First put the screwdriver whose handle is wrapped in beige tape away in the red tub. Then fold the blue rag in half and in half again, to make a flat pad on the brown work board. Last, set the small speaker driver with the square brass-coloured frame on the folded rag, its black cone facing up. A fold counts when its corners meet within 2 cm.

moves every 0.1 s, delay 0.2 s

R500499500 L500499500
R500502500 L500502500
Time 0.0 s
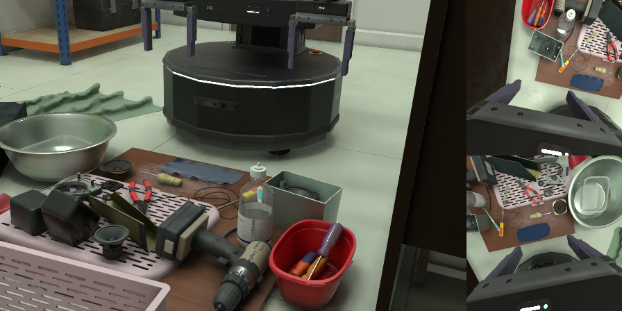C523 R463570570500600500408500539110e458439627 L551570536500600500408500540110e568438589

R500509501e500509499 L500509501e500509500
R500517501e500518500 L500517501e500518500
R500522500e500523499 L500522500e499523499
R500524500e500523497 L500524500e499523497
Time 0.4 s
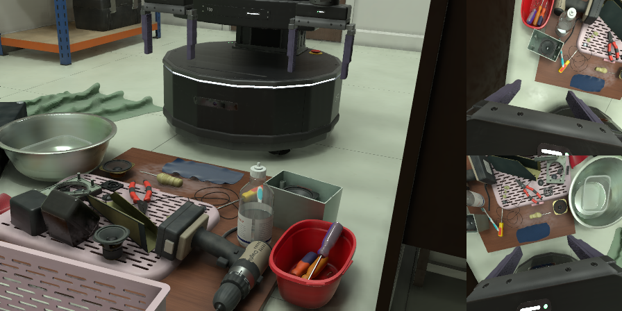C523 R463573570500600500408500540110e458441627 L551573536500600500408500540110e568440589

R500522500e500521498 L500521500e499521499
R500519500e500520500 L500518500e500520500
R500515500e500518503 L500514500e501518503
R500508501e499512504 L500508501e501513504
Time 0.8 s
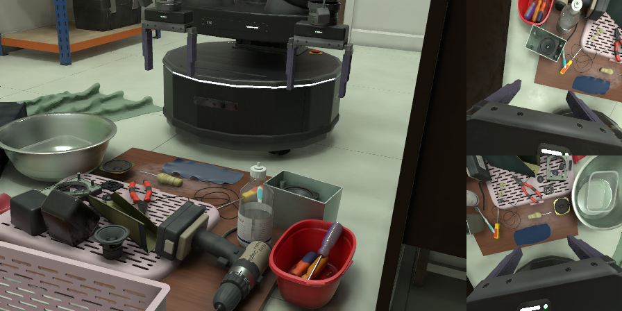C523 R463584570500600500408500540110e458453626 L551584536500600500408500540110e567452588

hold
hold
hold
hold
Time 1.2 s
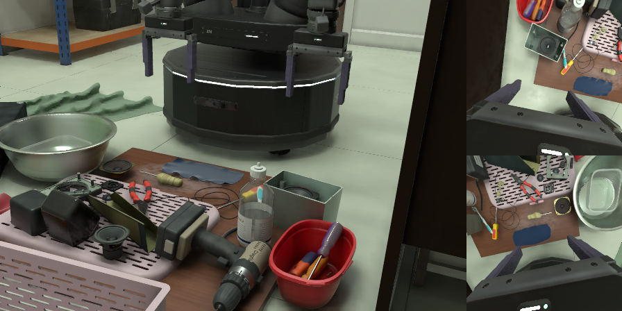C523 R463586570500600500408500539110e458456628 L551586536500600500408500540110e568455589

L482510501498511504460
L464521503496523508460
L458525505496527510460
L457524505496527511461
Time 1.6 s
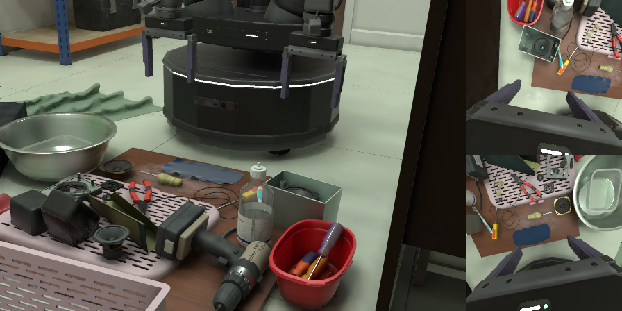C523 R463586570500600500408500540110e458456627 L546590536496600499414497550109e568455588

L457525505495526511500
L457525504495526511500
L457524505495527511500
L456524505495527511500
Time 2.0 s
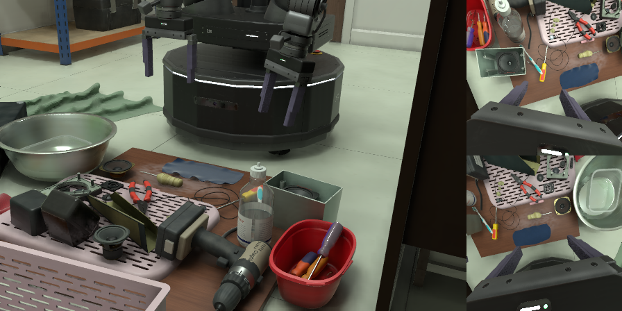C523 R463586570500600500408500539110e458456627 L527601539480598498442489581073e568463580

L454524505495527511500
L453525505495527511500
L452526505495526511500
L451526505496526510500
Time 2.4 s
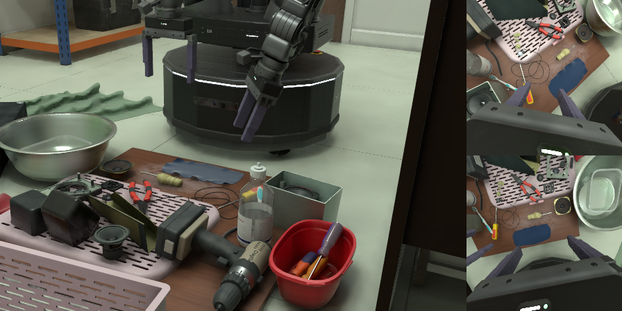C523 R463586570500600500408500539110e458456628 L507612541465593504481489598066e571477570

L449527505496526510500
L449529506495525510500
L456531507496520509500
L464531507497514506500
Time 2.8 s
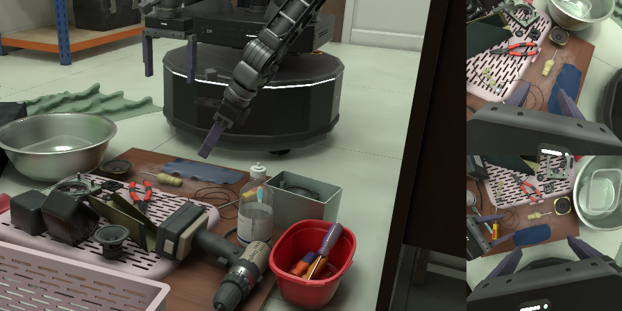C523 R463586570500600500408500539110e458456628 L483626544454587517527496596066e566506560

L474528507498507503500
L483523506
L492513503
L498504501
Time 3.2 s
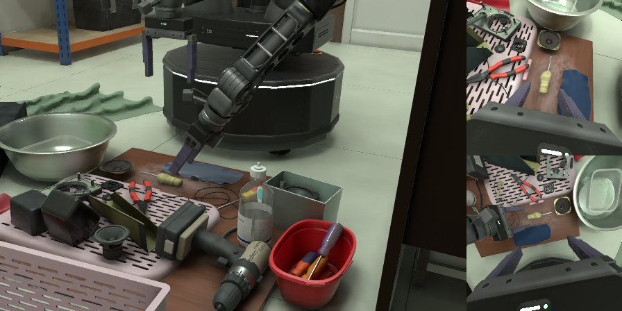C523 R463586570500600500408500539110e458456628 L471637547451585522540500592066e560520560

L500500500
hold
hold
hold
hold
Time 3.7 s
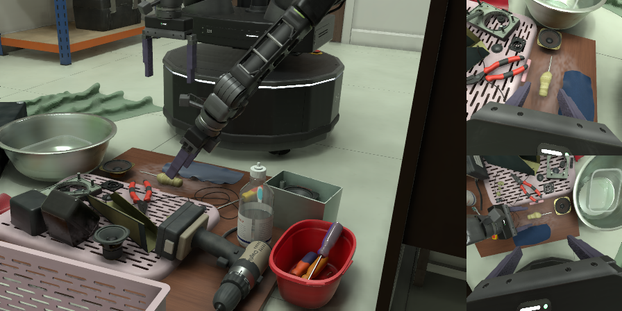C523 R463586570500600500408500540110e458456628 L470640547451585521539500592066e557523560

hold
L500499500
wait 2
L495507502
L490515504
L489516505
L491513504
L492511503
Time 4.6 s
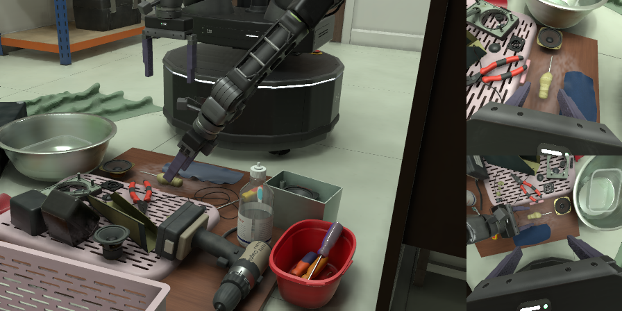C523 R463586570500600500408500540110e458456628 L468643548451585521540500592066e555526560

L493510503
L496506502
hold
hold
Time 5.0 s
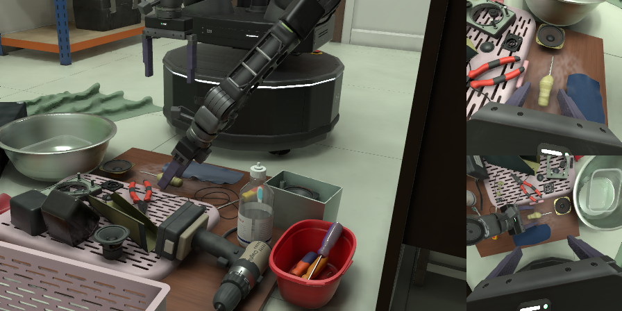C523 R463586570500600500408500539110e458456628 L464649550451585521540500592066e551532562

hold
L500499500500500500460
L500499500500500500460
L500499500500500500460
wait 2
L500499500500500500460
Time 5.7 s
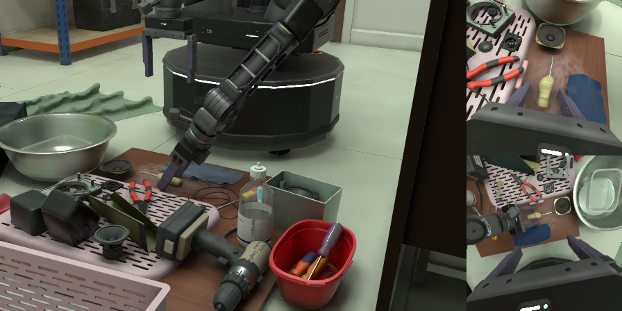C523 R463586570500600500408500540110e458456627 L464649550451585521539500592061e551532562

L500499500500500500460
L500499500500500500462
hold
hold
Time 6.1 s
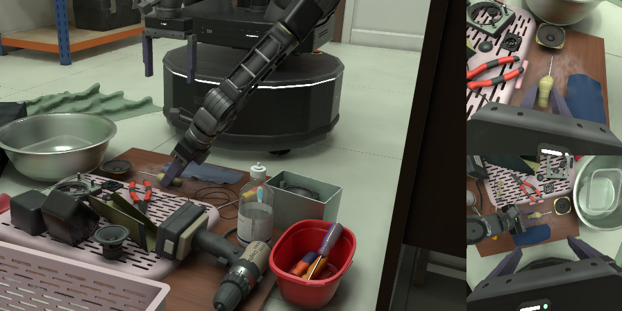C523 R463586570500600500408500539110e458456627 L464649550451585521539500592031e551531562

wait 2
L505482497500499500500
L511462492500497500500
L517450486500492500500
L522447483500486501500
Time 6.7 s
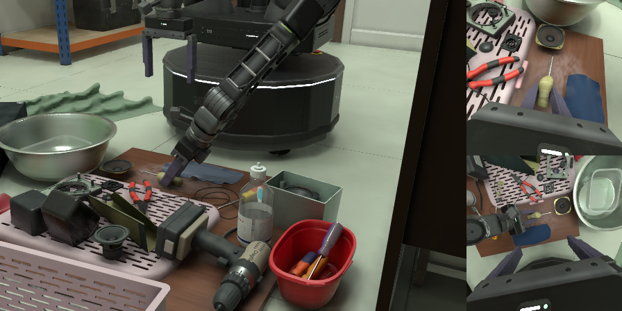C523 R463586570500600500408500540110e458456627 L465646549451585521539500592030e552529561

L527447480500483501500
L530449477501482501500
L535455473501480500500
L539461470500478500500
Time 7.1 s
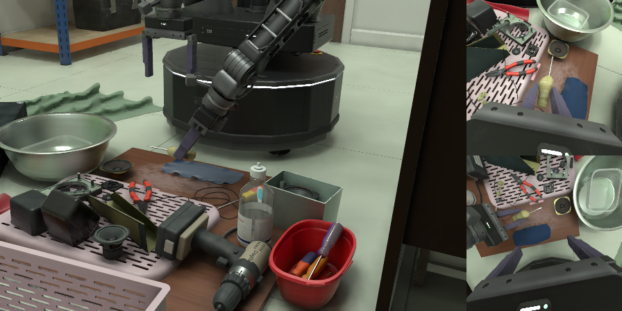C523 R463586570500600500408500540110e458456627 L474624542447585510520501598030e564506560

L544470467500476501500
L548477465500475501500
L550483463500476501500
L551487462500476500500
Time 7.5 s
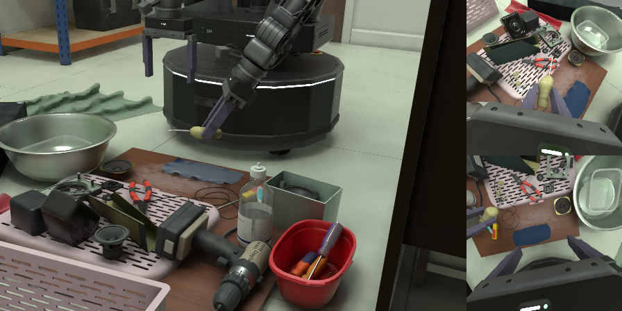C523 R463586570500600500408500540110e458456627 L494606526447584490482501598030e578485568

L552490462499476500500
L553490462499475500500
L553491461499475500500
L550493459499476500500
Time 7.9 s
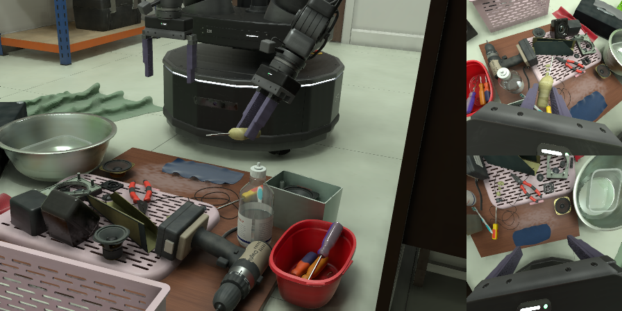C523 R463586570500600500408500540110e458456627 L517600509454584471447500585030e585480573

L545499455499476500500
L539507451500477500500
L527518448500479500500
L516527448499482500500
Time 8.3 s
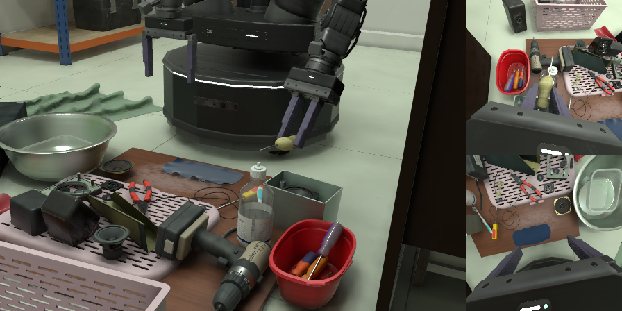C523 R463586570500600500408500539110e458456627 L535599492465583457423500563030e585479573

L507534455498487499500
L501538465499491499500
L498538477
L496532488
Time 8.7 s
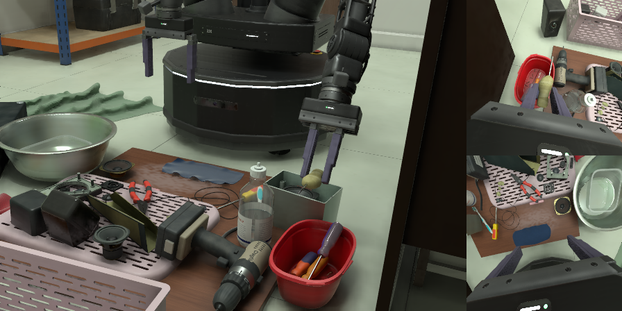C523 R463586570500600500408500539110e458456628 L544612468478583449408500539030e571500562

L496518496499500500500
L498506500
hold
hold
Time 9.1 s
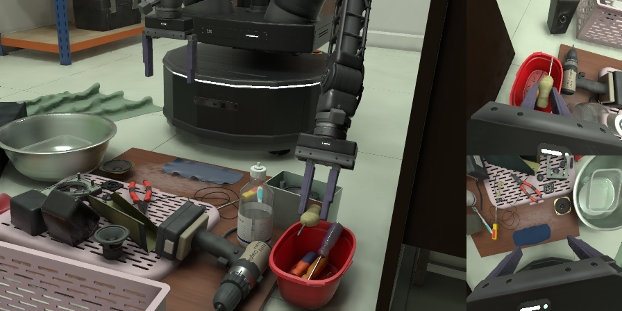C523 R463586570500600500408500540110e458456628 L543623463479583448407500537030e569510560

L499499501
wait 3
L499498501
hold
hold
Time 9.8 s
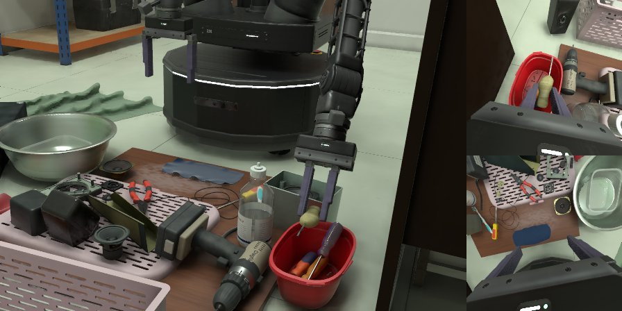C523 R463586570500600500408500540110e458456628 L543624464479583448407500537030e569510560

hold
L498512498499501500500
L497524495499502500500
L497527495
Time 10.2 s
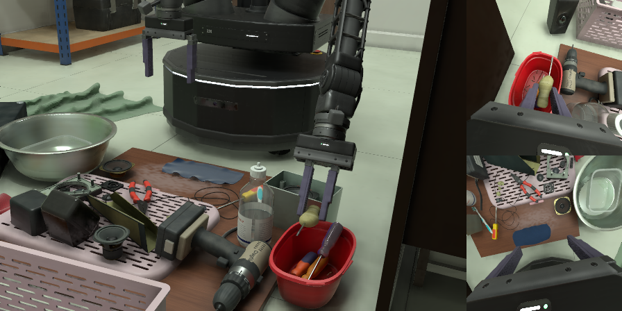C523 R463586570500600500408500539110e458456628 L542626463479583448407500538030e569512560

L498522496500501500500
L498519497
L498516497
L498514498
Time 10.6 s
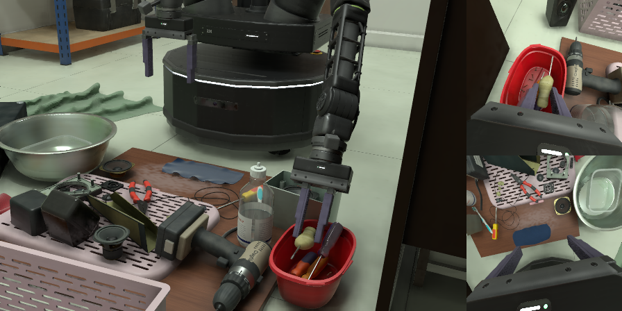C523 R463586570500600500408500539110e458456628 L541637461478583449408500539030e567526561

L500512499
L500507499499500500500
hold
hold
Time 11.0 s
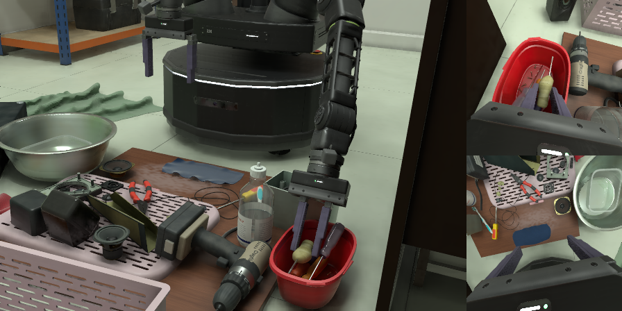C523 R463586570500600500408500540110e458456628 L541642461478583449408500539030e565534562

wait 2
L500499501500500500510
hold
L500498500
hold
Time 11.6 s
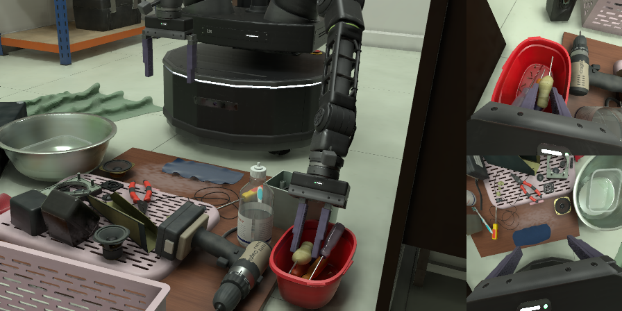C523 R463586570500600500408500540110e458456628 L541643461478583448408500539030e565534562

hold
hold
hold
hold
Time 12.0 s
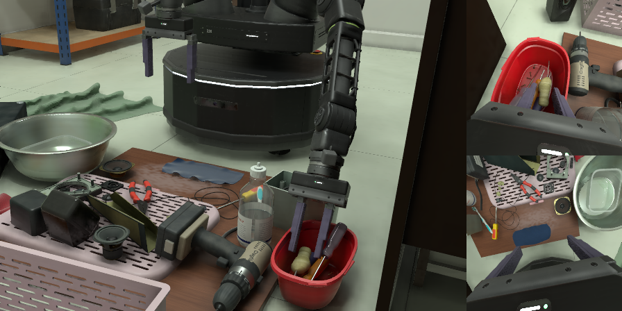C523 R463586570500600500408500540110e458456627 L541642460478583448408500539039e565534562

R509514498500499500460 L503488508
R518529496500499500460 L506475516
R522534496499499500460 L510464520500500499500
R521534496499499500500 L510462525
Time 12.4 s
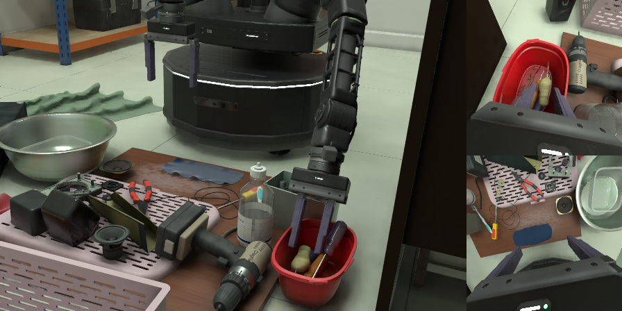C523 R467593569500600501408499539110e460460623 L542637464478583448408500539040e569524560

R521533495499499500500 L509463529503501499500
R520532495499498499460 L510466532505501498500
R518529496499498499465 L510468535507502497500
R516525497 L509471538509502497500
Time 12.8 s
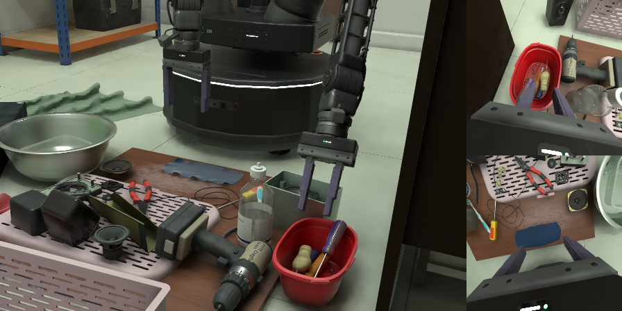C523 R477608567500600500407500537082e467470613 L547622476479585451408501540040e575499562

R515521497 L509473540510502496500
R512517498 L509474541511502495500
R506509498499499500500 L508475541511502495500
R502502500 L509475542511502495500
